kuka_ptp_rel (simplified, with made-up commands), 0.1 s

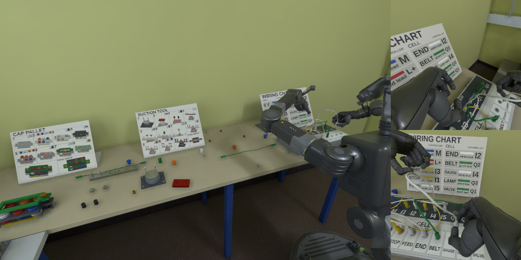R joints 100 78 -77 127 -103 50 -110, 494 -214 898, 7 56 -82, 100 -8 3, 2, tips 18 33 107, 19 56 108, 7 45 62, -10 43 56, -22 42 51. L joints 113 21 -84 79 104 -51 41, 588 -84 973, -28 -52 -80, -88 47 -1, 11, tips 17 -28 107, 17 -66 108, 7 -44 74, -10 -41 66, -22 -39 60. Torso joints 141. Base. Camera -426 847 1496, 88 -14 -46, -19 -98 -6

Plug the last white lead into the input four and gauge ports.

R: PTP_REL {A1 -0.80, A2 -0.25, A3 -0.36, A4 0.19, A5 -1.40, A6 -0.60, A7 0.80}
R: GRIP(0.0)
L: PTP_REL {A1 2.29, A2 2.74, A3 -1.28, A4 6.61, A5 -3.90, A6 1.13, A7 9.32}
L: GRIP(11.7)
